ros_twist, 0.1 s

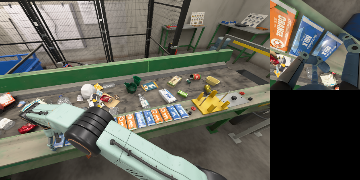R 365 564 14, -1 0 -100, 0 100 0, 102, tips 0 26 96, 68 38 146, -64 36 146. Base. Camera 51 192 639, 69 -16 -71, -22 -97 0

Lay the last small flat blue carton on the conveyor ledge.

twist: {linear: {x: 0.000, y: 0.000, z: 0.000}, angular: {x: 0.00, y: 0.00, z: 0.00}}
gripper: {position: 0.107}
thumb: {thumb_x: 0.000, thumb_y: -0.001, thumb_z: -0.009}
index: {index_x: 0.000, index_y: 0.000, index_z: 0.000}
middle: {middle_x: -0.010, middle_y: 0.000, middle_z: -0.010}
cmd_vel: {linear: {x: 0.000, y: 0.000}, angular: {z: 0.00}}
